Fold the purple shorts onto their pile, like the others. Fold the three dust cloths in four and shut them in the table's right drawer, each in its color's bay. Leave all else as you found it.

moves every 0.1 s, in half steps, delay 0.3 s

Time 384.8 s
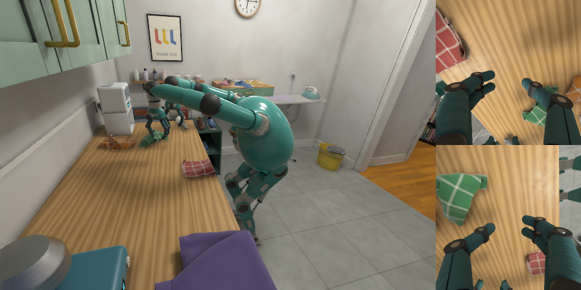C527 R434604531500600500600500504045t500469645i512531647m488530647e460564599 L422605487501600500403501523045t500532645i512470646m488470646e489555454

B514470491
B513472491
B511474492
B510477493
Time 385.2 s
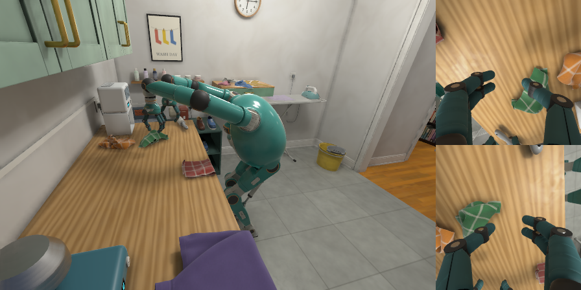C527 R426604547500600500600500501045t500469645i512531647m488530647e454564612 L413604503501600500403501526045t500532645i512470646m488470646e480555467

B509480494
B508482494
B507485495
B505489497
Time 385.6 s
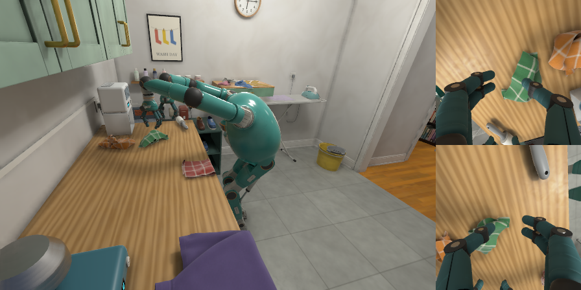C527 R420604561500600500600500499045t500469645i512531647m488530647e450564626 L406604518501600500404501528045t500532645i512470646m488470646e471555480

B503493498
B502496499
hold
hold
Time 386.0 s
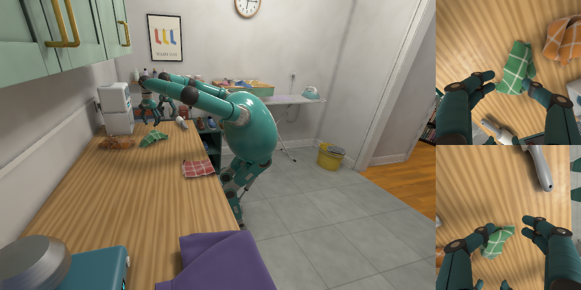C527 R416604568500600499600500497045t500469645i512531647m488530647e447564634 L402604525501600500404501529045t500532645i512470646m488470646e466555488

hold
R501500494500504500500 L502502490500502500500
R502502488502506500500 L501504482500506500500
R505504483502508500500 L501506474500508498500
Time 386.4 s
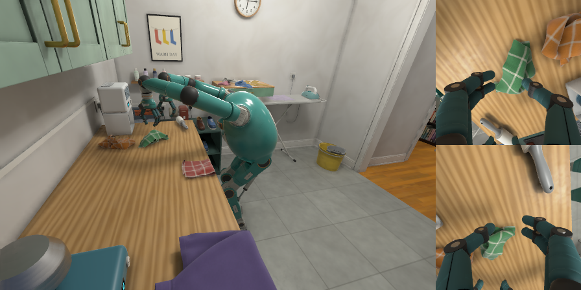C527 R416604569500600500600500497045t500469645i512531647m488530647e446564635 L402604526501600500404501530045t500532645i512470646m488470646e466555489

R506506481502512498500 L500506469498510498500
R504508480502514498500 L500510467498512500500
R506512479502514500500 L500514465498512500500
R506516479502516500500 L500516465500514498500
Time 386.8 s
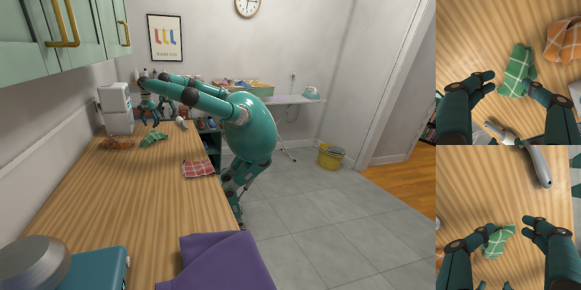C527 R417605565500600501600500490045t500469645i512531647m488530647e447564631 L402606520502600499406502535045t500532645i512470646m488470646e467556486

R504520478502516498500 L500520465500516498500
R504524478502518498500 L500524467498516498500
R504526480504518499500 L499526471498516498500
R503530484504518499500 L498528477498516498500
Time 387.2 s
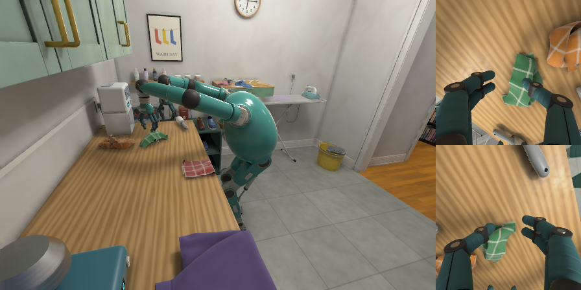C527 R418608561501600503598500480045t500469645i512531647m488530647e447565627 L402609514502600499410502543045t500532645i512470646m488470646e468558483

R500532488502518500500 L497530481498516500500
R500532492502518500500 L498534487498516500500
R501532494502516498500 L497534493498512498500
R499538496502510498500 L496536497500506498500
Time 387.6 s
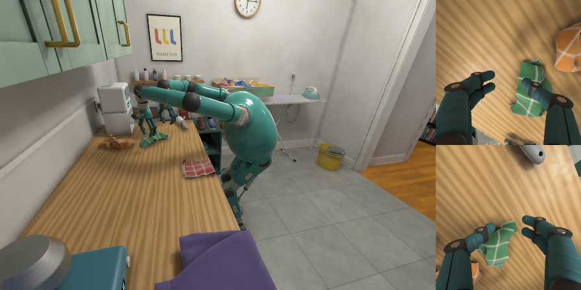C527 R419614557502600505594500467045t500469645i512531647m488530647e448568622 L402615508504600497416504554045t500532645i512470646m488470646e468561481

R496544497e498516502 L496538499
R494546499 L498540500
R492542499 L498538500
R491536494 L496532499e498504502
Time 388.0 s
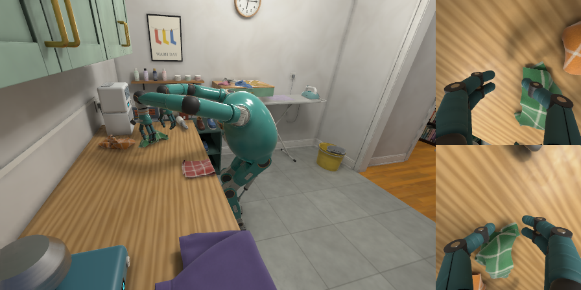C527 R418622556503600507591500458045t500469645i512531647m488530647e447572620 L401622507504600497420505560045t500532645i512470646m488470646e468564480

R489530492 L496528501e497502504
R489524494 L496522501e498506502
R489518494 L498520502e496508501
R493508495 L498510502e496506501
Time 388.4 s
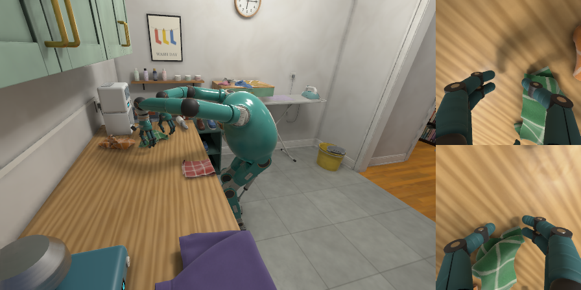C527 R417631555503600506591500458045t500469645i512531647m488530647e447576619 L400630506504600497420505560045t500532645i512470646m488470646e467567479

hold
R500500500
hold
hold
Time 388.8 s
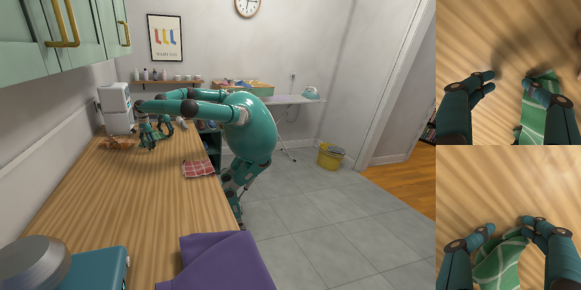C527 R415634554503600507591500458045t500469645i512531647m488530647e447579617 L400634507504600497420505560045t500532645i512470646m488470646e466568480

hold
hold
R500498498
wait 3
R498500502 L500494500
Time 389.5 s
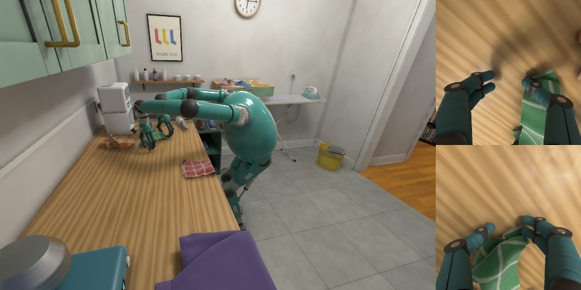C527 R415634554503600506591500458045t500469645i512531647m488530647e447579616 L400634507504600497420505560045t500532645i512470646m488470646e466568480

R496500501 L498488502
L495490505
R498502500 L493498507
L493502507
R498502502 L495506505
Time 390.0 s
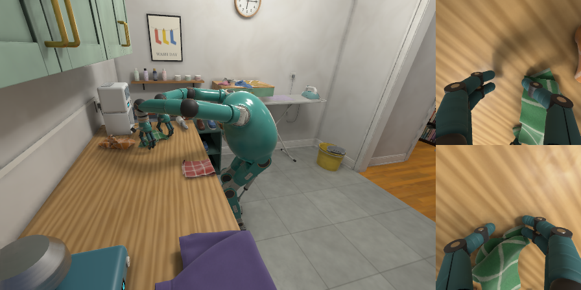C527 R414634554503600506591500458045t500469645i512531647m488530647e447579616 L399632507504600497420505560045t500532645i512470646m488470646e466568480

R498502502 L497510504
L498514502
R498502500 L500510500
hold
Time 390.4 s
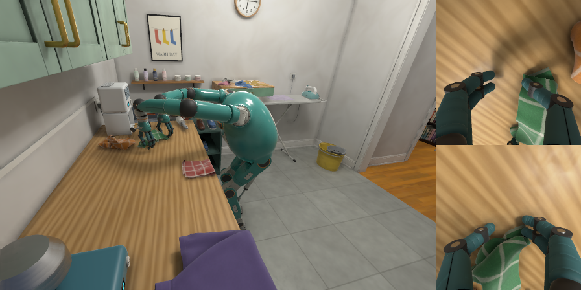C527 R414634554503600506591500458045t500469645i512531647m488530647e447579616 L398633508504600497420505560045t500532645i512470646m488470646e465568481

R500500500
hold
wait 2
R500502500 L500502500
R500504500 L500504500
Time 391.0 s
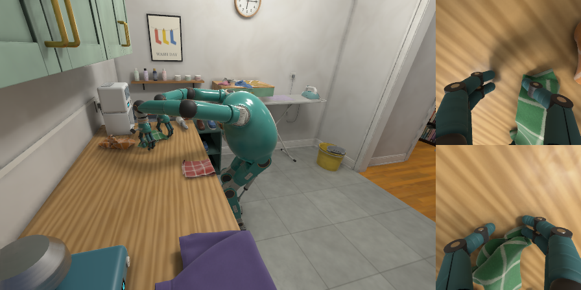C527 R414634554503600506591500458045t500469645i512531647m488530647e447579616 L398634508504600497420505560045t500532645i512470646m488470646e464569481

hold
R500502500 L500504500
R500504500
R500504500
R500504500
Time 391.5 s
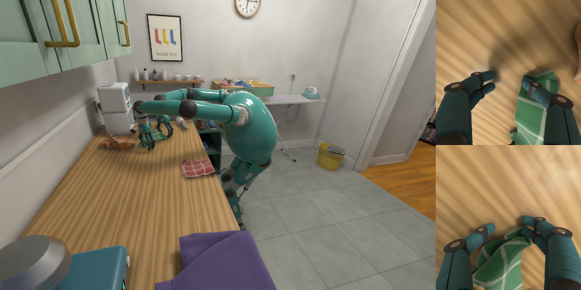C527 R414635554503600506591500458045t500469645i512531647m488530647e447579616 L398635508504600497420505560045t500531645i512470646m488470646e464569481

hold
Lt500500501
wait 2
Rm500501501 L501504496
L504502491498498500500
L507502485498496500500
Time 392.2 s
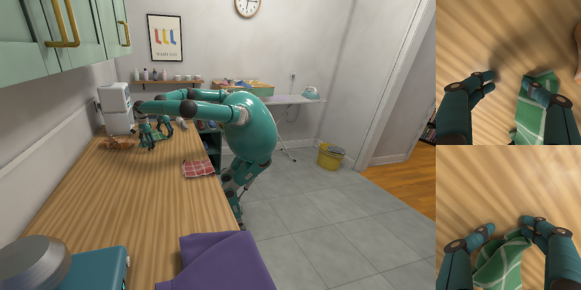C527 R414635554503600506591500458045t500469645i512531647m488530646e447580616 L398635508504600497420505560045t500531646i512470646m488470646e465569481

L507502483500494500500
L508502481500492498500
Rm500502501 L508502481498492498500
L508502479498494500500
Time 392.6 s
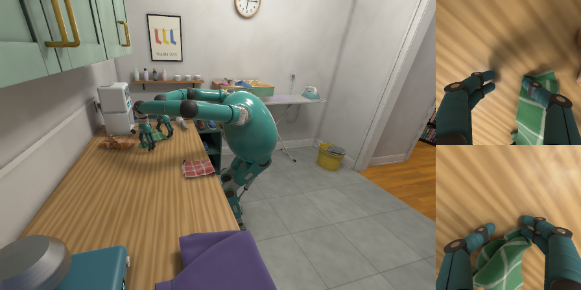C527 R414635554503600506591499458045t500469645i512531647m488530646e447580616 L399635506503600497419505559045t500532646i512470646m488470646e465569480

L508502479500494500500t500500499
R500502500 L508502481500494498500
L508502481500494498500
L505500483500494500500
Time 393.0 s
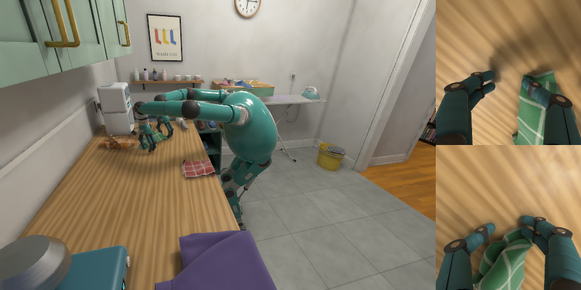C527 R414635554503600506591499458045t500469645i512531647m488530647e447580616 L401635502504600497416505554045t500532646i512470646m488470646e468569477

L505500485500494500500
L504500489
L503500494498498500500
Rm500502500
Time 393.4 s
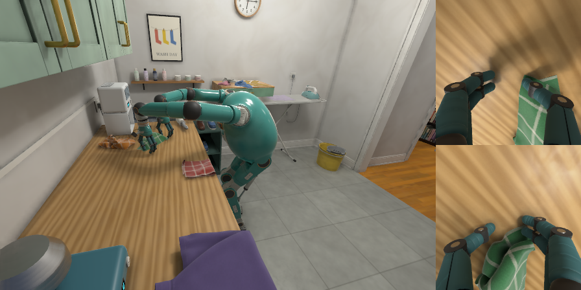C527 R414635554503600506591499458045t500469645i512531647m488530647e447580616 L402635498504600497414505550045t500532645i512470646m488470646e470569475

L500500502500500500500
hold
L500502498
L503504493500496500500
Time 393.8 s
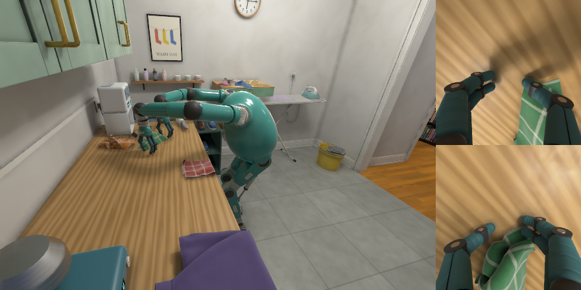C527 R414635554503600506591500458045t500469645i512531647m488530647e447580616 L403635497505600497413506549045t500532645i512470646m488470646e470569474

R500504500 L507504487500494500500
L507506485500494500500
R500502500 L507506485500494500500
L507506483500494500500t500499501
Rm500502501 L508506481500494498500
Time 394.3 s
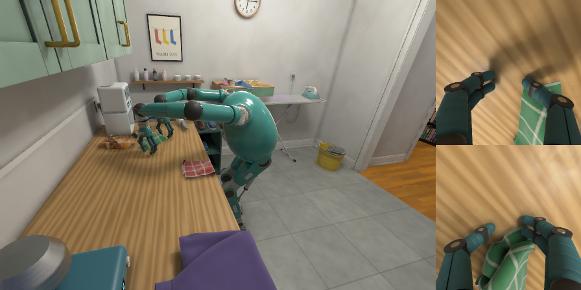C527 R414635554503600506591500458045t500469645i512531647m488530646e447580616 L404635496505600497412505547045t500532645i512470646m488470646e471569473

L510504480500494498500
L510506478500492498500
L510506480498492498500
L510506480498492498500
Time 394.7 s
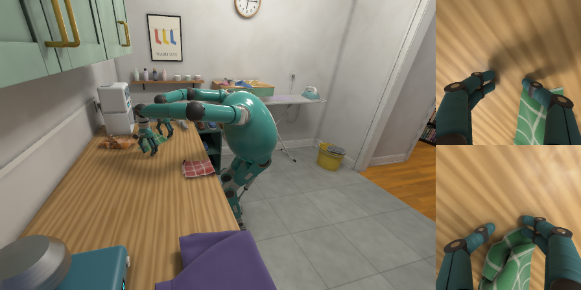C527 R414635554503600506591500458045t500469645i512531647m488530646e447580616 L405635493504600498410504543045t500532645i512470646m488470646e473569471

L510506480500492498500
L510504480500492498500
L510504481498494498500
L510504481498494498500
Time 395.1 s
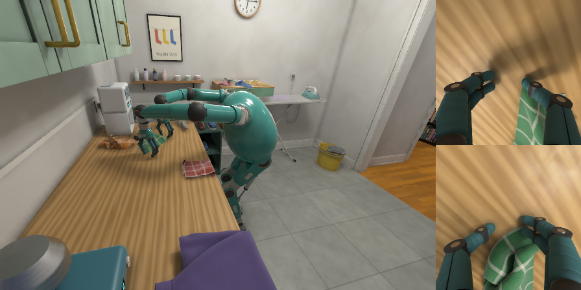C527 R414635554503600506591499458045t500469645i512531647m488530647e447580616 L407635488504600498407504538045t500532646i512470646m488470646e477569468

L508506481500494498500
L507506483500494498500
L507504485498494498500
L507504487498496498500
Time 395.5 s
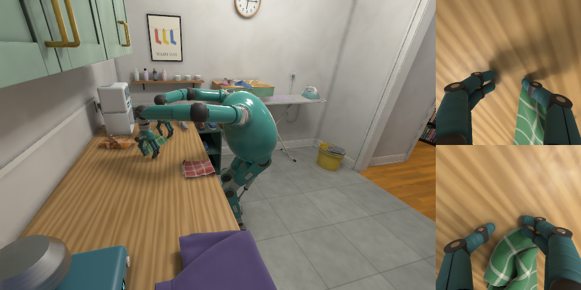C527 R414635554503600506591499458045t500469645i512531647m488530647e447580616 L409635485504600499406504534045t500531646i512470646m488470646e478569467

hold
L500504498500498498500
hold
hold
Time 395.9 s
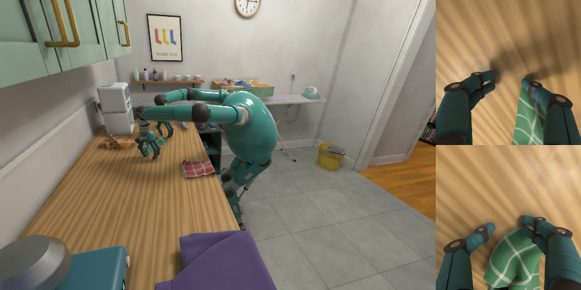C527 R414635554503600506591499458045t500469645i512531647m488530647e447580616 L410635482504600499405504530045t500531646i512470646m488470646e480569465

R500494500500496502500 L502498498500502500500
R500486500498492502500 L502490498
R500478500498488502500m500501500 L500480500500504500500t500500499
R500474500498486502500m500499500 L498474502500504500500
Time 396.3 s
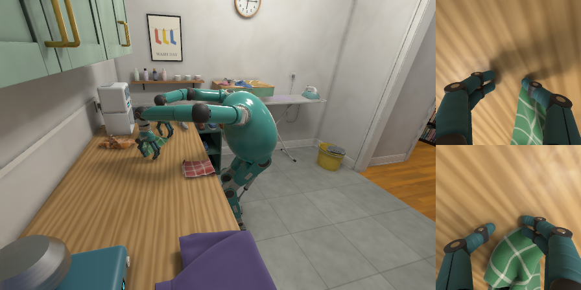C527 R414635554503600506591500458045t500469645i512531647m488531647e447579617 L410635482504600499405504530045t500531646i512470646m488470646e480569465

R500472498498482502500 L497472504500506502500t500501500
R503472494496480501500 L495472505500506502500
R508472489496482501500 L491474506502506502500
R511474484498482502500 L488476512502506502500
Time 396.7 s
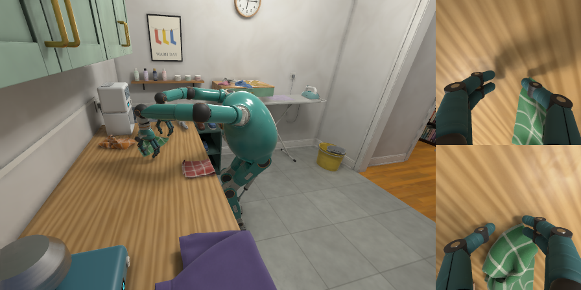C527 R414631554502600505594500466046t500469645i512531647m488532647e447578618 L410631482504600499405504532044t500531645i512470646m488470646e481568465

R514478478498482502500 L485478515500506502500
R515480476496484501500 L481480517500504502500
R512486480496486499500 L483486515500504502500
R509492483498490500500 L487490514
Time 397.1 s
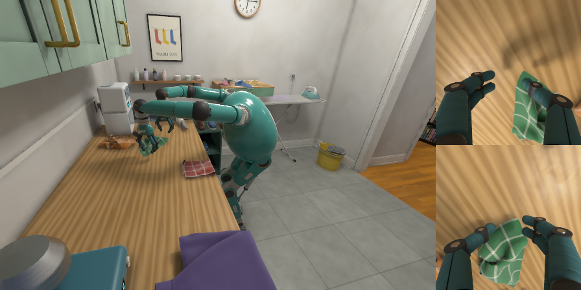C527 R415625552500600502598500480045t500469645i512531647m488531647e448575617 L408626484502600500407502536045t500532646i512470646m488470646e480566466

R506496491 L493494507
R503498496
hold
hold
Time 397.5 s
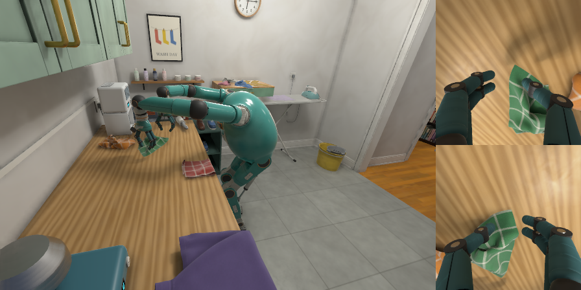C527 R418622548500600500600500490045t500469645i512531647m488531647e449573615 L405622487501600499408501539046t500532646i512470646m488470646e477566469

R500500498500496500500 L500500502502504500500
R501502496500492500500 L497502504502506500500
R501504496500490500500 L497504506500508500500
R501506494500490500500 L497506507500512500500
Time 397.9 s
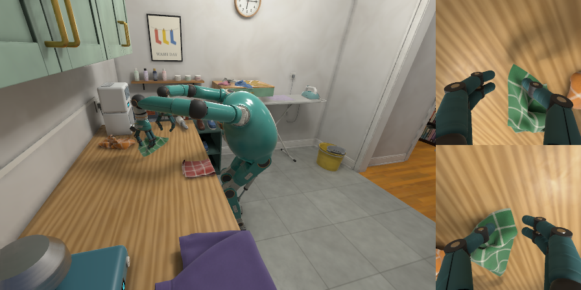C527 R418621547499600500600500491045t500469645i512531647m488531647e449573615 L405622487501600499408501539046t500532646i512470646m488470646e477566469

R501510494500488500500 L495510507500514500500
R503514494500486500500 L495514505500514502500
R503518496500486500500 L497518506500514502500
R501520496500486500500 L497520506502516500500
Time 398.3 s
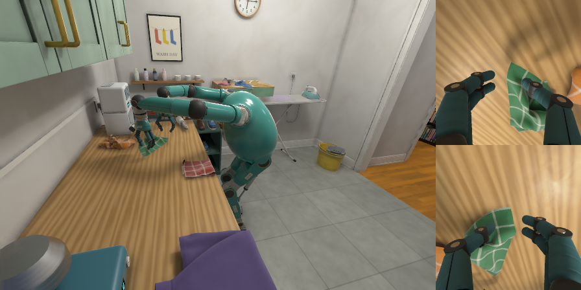C527 R419622546500600500600500498045t500469645i512531647m488531647e449574614 L404623489501600500412500547046t500532646i512470646m488470646e476566470

R501524496500486500500 L497520504502516500500
R500524498500486500500 L500522502500514500500
R500524500e498504502 L502524500
R500526500 L500526500
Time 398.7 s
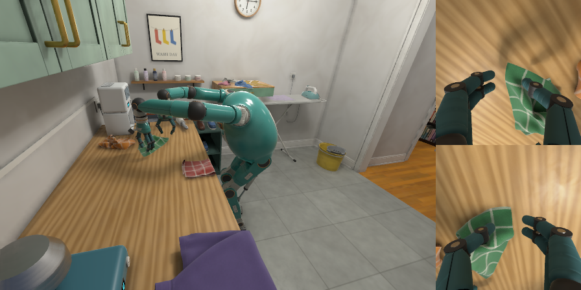C527 R419626545500600500600500509045t500469645i512531647m488531647e449576613 L403627490500600500418500557045t500532646i512470646m488470646e475568470

R500524500 L500526500
R500522502 L500522500
R500514502 L500514500500502500500
R500504500
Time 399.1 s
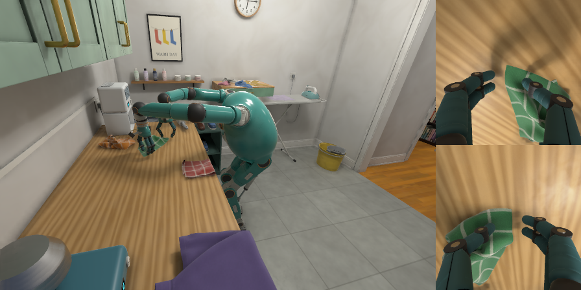C527 R419632545500600500599500514045t500469645i512531647m488531647e449578613 L403632490500600500420500560045t500532646i512470646m488470646e475570469

hold
hold
hold
R500504500 L500502500
R500506500 L500506500
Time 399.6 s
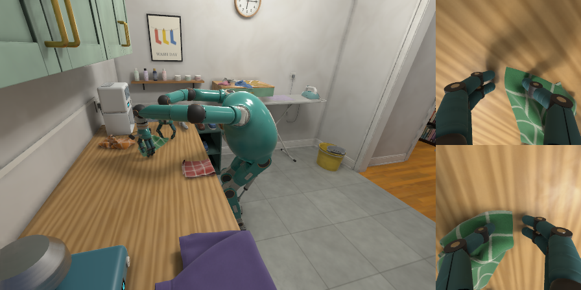C527 R419634545500600500599500514045t500469645i512531647m488531647e448580614 L403635490500600500421500561045t500532646i512470646m488470646e475571469

R500506500 L500508500
R500506500 L500506500
R500506500 L500506500
R500506500
hold
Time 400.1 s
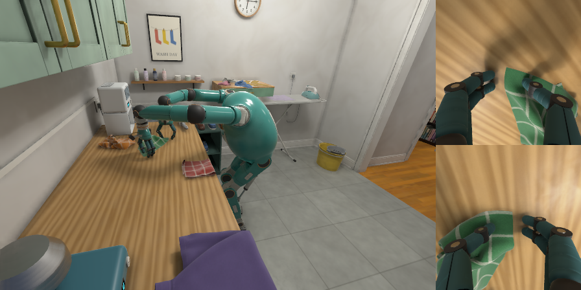C527 R419635545500600500599500514045t500469645i512531647m488531647e448580614 L403635490500600500421500561045t500532646i512470646m488470646e475571469

R498506500
Ri500499500m500500499
hold
Rt500505500i500495500m500495500 Lt500495500i500505500m500505500
hold
Ri500495500 Lt500495500
Rt500505500i500495500m500495500 Lt500495500i500505500m500504500
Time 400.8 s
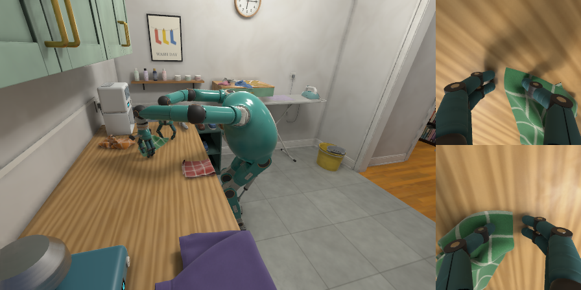C527 R419635545500600500599500514045t500469645i512531647m488530646e448581614 L403636490499600500421499561045t500531645i512470646m488470646e475571469

Ri500495500m500495500 Lt500495500i500505500m500504500
Rt500505500i500495500m500495500 Lt500495500m500504500
Rt500504500i500495500m500495500 Lt500495500i500505500m500504500
Rt500504500i500495500m500495500 Lt500495500i500504500m500504500
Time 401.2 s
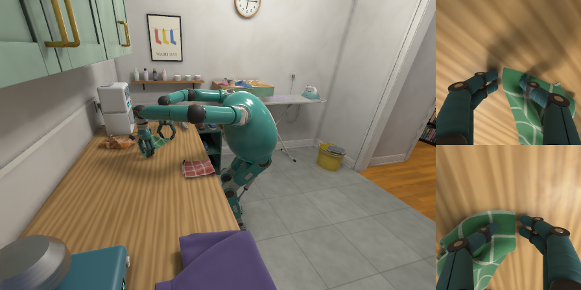C527 R419635545499600500599501514034t500474645i512527647m488525647e448580614 L403636491499600501421499561034t500526645i512476646m488475646e475571469

Rt500504500i500495500m500495500 Lt500495500i500504500m500504500
Rt500504500i500495500m500495500 Lt500496500i500505500m500504500
Rt500504500i500495500m500495500 Lt500496500m500504500
Rt500504500i500495500m500495500 L500508498t500496500i500505500m500504500
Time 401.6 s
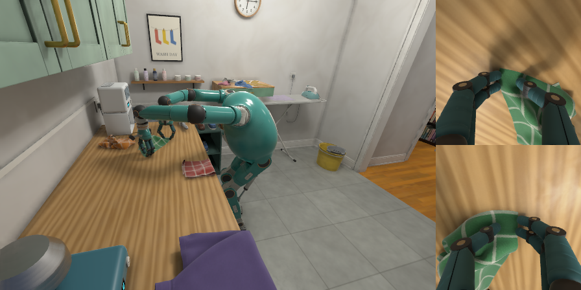C527 R419635545499600500599501514024t500479645i512522647m488519647e448580614 L403636491499600501421499561023t500521645i512481646m488480646e475571469

Rt500504500i500495500m500495500 Lt500496500i500505500m500504500
Rt500504500i500495500m500495500 Lt500496500i500505500m500504500
Rt500504500i500495500m500495500 Lt500496500i500505500m500504500
R500508500t500504500i500495500m500495500 Lt500496500i500505500m500504500
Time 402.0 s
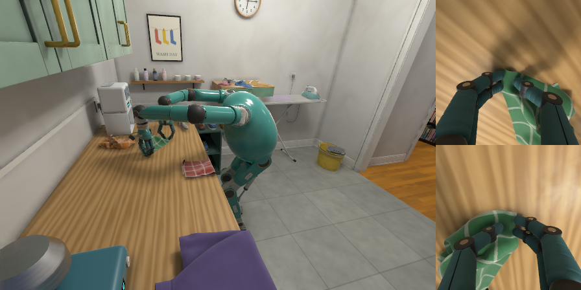C527 R419635545499600500599501514015t500483645i512516647m488513647e448580614 L403636491499600501421499561014t500516645i512486646m488485646e475571469

Rt500504501i500495500m500495500 Li500505500m500504500
R500506500t500504501i500495500m500495500 Lt500497501i500505500m500504500
Rt500504501i500495500m500495500 Lt500497501i500505500m500505500
Rt500505500i500495500m500494500 Lt500496501i500505500m500505500
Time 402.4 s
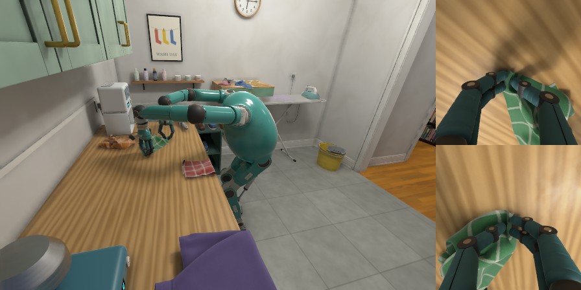C527 R419635545499600500599501514005t500488645i512511647m488508647e448580614 L403636491499600501421499561004t500512645i512492647m488489646e475571469

Rt500500499i500494500 Lt500501500i500506500m500505500
Ri500493499 Lm500506500
Rt500506498i500496498m500495498 L503508496t500500499m500507499
R498506502t500514495i500492496m500490495 L500508498t500491497i500507496m500505497
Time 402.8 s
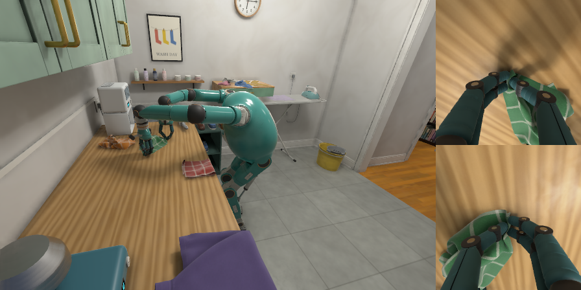C527 R419635545499600499599501514000t500490646i512507647m488504648e448580614 L403635491499600501421499561000t500510646i512495648m488493647e475571469

Rt500521491i500488493m500485492 Lt500483493i500512493m500509494
R498506500t500522489i500486492m500484491 Lt500477489i500516491m500514492
Rt500521489 L500506498
Lm500514493
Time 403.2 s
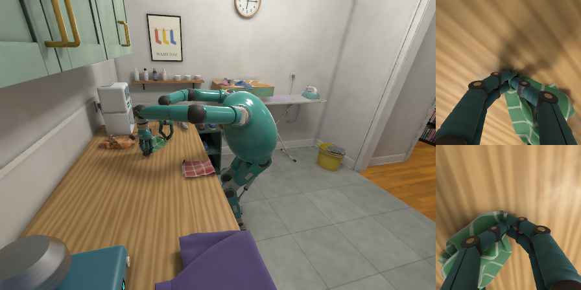C527 R419635545499600499599501514000t500490646i512504647m488503648e448580614 L403635490499600500421499561000t500512646i512497648m488496647e475571469

L500506498
R500506500
L500508498
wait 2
R500500500500502498500 L500498498500496500500
R500494500500506498500 L501490496500494500500
R500486500500510500500 L500480498500494500500t500481490
R502480500500512500500 L500474500500494498500
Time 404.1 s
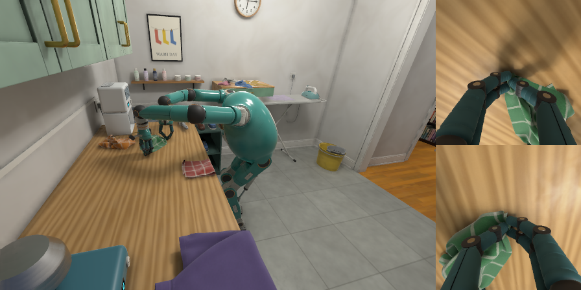C527 R419635545499600500599501514000t500491645i512504647m488503647e448580614 L403635490499600500421499561000t500510645i512497647m488496646e475571469

R504478501500512500500 L500472500498494498500
R504476501500512500500 L500472500498492500500
R504472499500514500500 L500470498500490500500
R505470497500516498500 L500466498500492500500
